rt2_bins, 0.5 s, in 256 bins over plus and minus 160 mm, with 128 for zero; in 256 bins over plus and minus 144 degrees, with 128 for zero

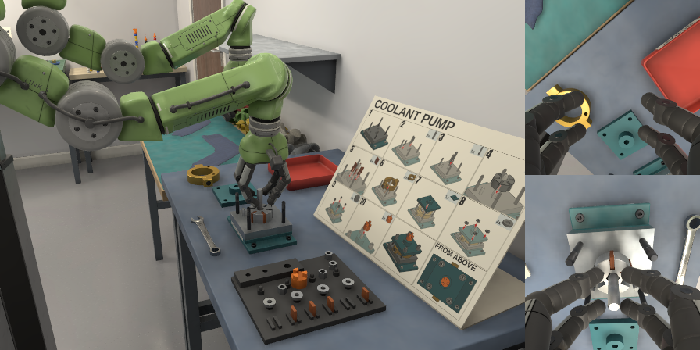R 482 -58 89, -4 17 -98, -98 -18 1, 16, tips 18 -16 147, 18 17 146, -18 15 147, -18 -15 146. L 480 286 170, 0 0 -100, 89 -46 0, 55, tips 19 35 146, 18 -36 146, -18 -35 147, -18 35 146. Base. Camera 369 -899 481, 13 92 -38, 99 -14 -1

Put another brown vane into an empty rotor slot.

0 129 109 142 127 128 128 210 128 125 128 128 130 128 128 130 128 128 126 128 128 128 128 128 128 128 144 128 128 128 128 128 128 128 128 128 128 128 128 128 128 128
